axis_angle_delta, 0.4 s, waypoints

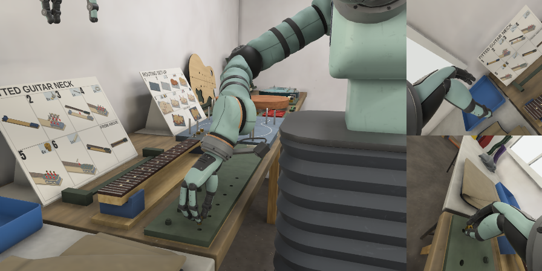R 280 220 31, 0 0 -100, 51 86 0, 6, tips 13 30 105, 20 47 105, 5 49 105. L 501 255 389, 0 0 -100, -100 0 0, 70, tips 12 2 105, 18 -80 105, 3 -81 105. Base. Camera 77 774 329, 32 -92 -24, -94 -33 0

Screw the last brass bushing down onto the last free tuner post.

right position: 0.0 0.0 0.7; gripper: 0.0; thumb: 0.1 0.9 -0.2; index: -0.1 -0.4 -0.2; middle: 0.0 -0.5 -0.2
left position: 0.0 0.0 0.0; rotation: 0.94 0.30 -0.13 0.1; thumb: 0.0 0.0 0.0; index: 0.0 0.0 0.0; middle: 0.0 0.0 0.0
base: 0.0 0.0 0.0
